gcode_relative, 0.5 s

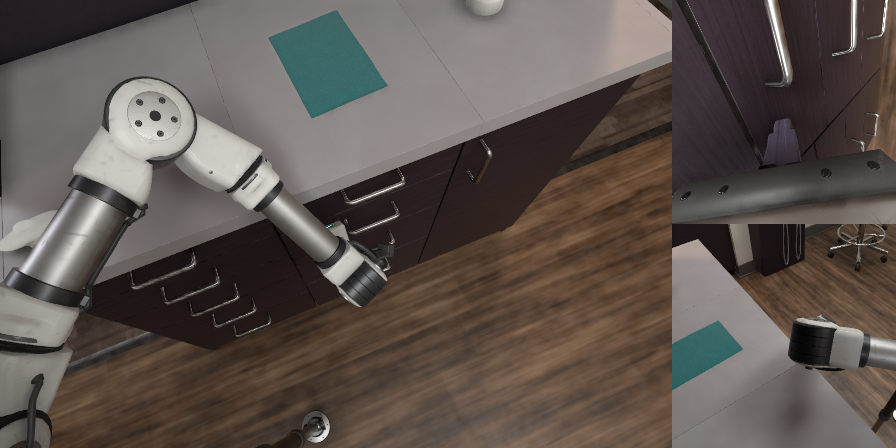R 466 -403 727, 72 8 -68, -69 2 -73, 0. Camera 149 -363 1469, 40 -9 -91, -37 -93 -7

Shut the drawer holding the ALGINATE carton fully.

G91 G1 X-75.1 Y0.4 Z25.1 A-0.1 B4.9 C0.3 S59.0
